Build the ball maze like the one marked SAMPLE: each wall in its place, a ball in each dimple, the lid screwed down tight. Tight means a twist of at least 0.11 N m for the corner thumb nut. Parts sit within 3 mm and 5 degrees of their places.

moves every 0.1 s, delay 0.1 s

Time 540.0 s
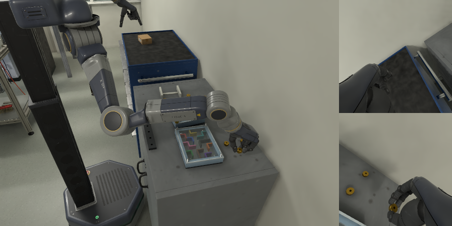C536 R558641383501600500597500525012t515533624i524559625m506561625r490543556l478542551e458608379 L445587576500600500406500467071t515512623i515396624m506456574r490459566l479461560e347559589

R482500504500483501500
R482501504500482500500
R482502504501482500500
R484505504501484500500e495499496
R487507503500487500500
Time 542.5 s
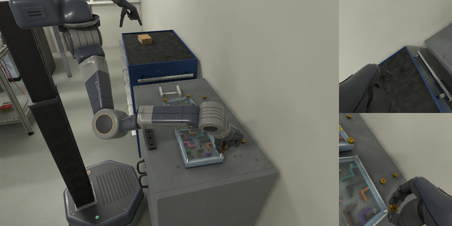C536 R547644386500600500577500564012t515533624i523558625m507561625r490543556l478542551e454609377 L444587576500600500406500467071t515512623i515396624m506456574r490459566l479461560e347559589

hold
Ri499495499m500493497
Rt501512496
Ri499494498
hold
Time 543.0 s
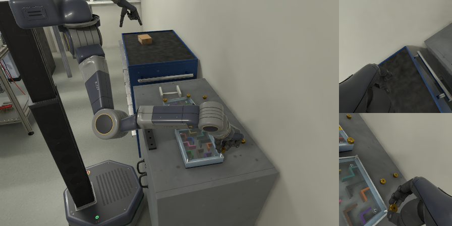C536 R547644386500600500577500564012t516533624i523559626m506561625r490543556l478542551e454609377 L444587576500600500406500467071t515512623i515396624m506456574r490459566l479461560e347559589

hold
hold
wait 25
Rt499512496
hold
hold
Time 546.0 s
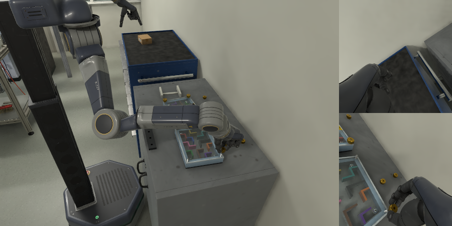C536 R547644386500600500577500564011t515533624i523558625m506561625r490543556l478542551e454609377 L444587576500600500406500467071t515512623i515396624m506456574r490459566l479461560e347559589

hold
Rt501508498i500498500m500495498
hold
Ri500497499
hold
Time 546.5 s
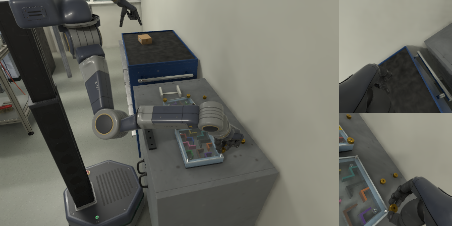C536 R547644386500600500577500564012t515533624i524559626m507562625r490543556l478542551e454609377 L444587576500600500406500467071t515512623i515396624m506456574r490459566l479461560e347559589

hold
hold
hold
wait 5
Rt502509497i499498499m499494497
hold
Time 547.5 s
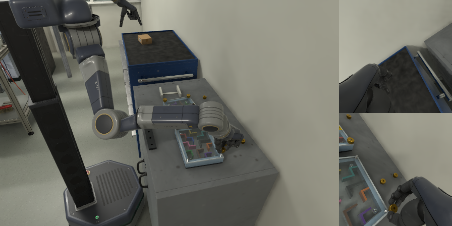C536 R547644386500600500577500564012t515533624i524558625m506561625r490543556l478542551e454609377 L444587576500600500406500467071t515512623i515396624m506456574r490459566l479461560e347559589

hold
hold
hold
R498501500
R498503500
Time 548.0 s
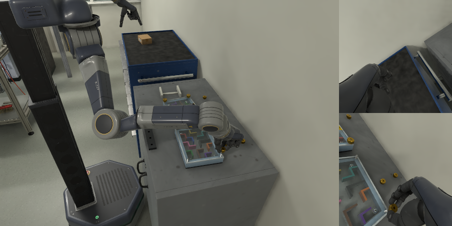C536 R547644386500600500577500564012t516533624i524559625m506561624r490543556l478542551e454609377 L444587576500600500406500467071t515512623i515396624m506456574r490459566l479461560e347559589

R498504500t499508498i499496499m500495498
R499504500
R499504500
R499503500
hold
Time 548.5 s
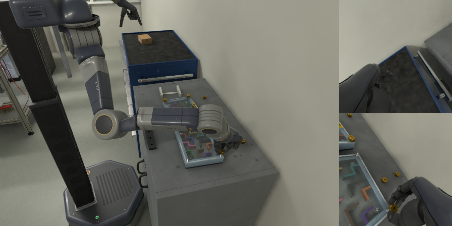C536 R546646386500600500577500564012t515533624i524558625m506561624r490543556l478542551e454610378 L444587576500600500406500467071t515512623i515396624m506456574r490459566l479461560e347559589

hold
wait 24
Rt500509497i500497499m500496498
hold
hold
hold
